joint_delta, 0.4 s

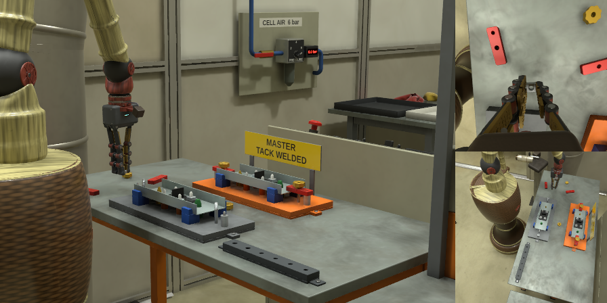R joints -41 12 41 100 -1 27 -70, 396 313 71, 1 0 -100, 93 37 0, 17. Torso joints 291. Base. Camera -264 -1592 530, 45 87 -20, 89 -46 0

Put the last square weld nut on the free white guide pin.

R621401496592506514409494
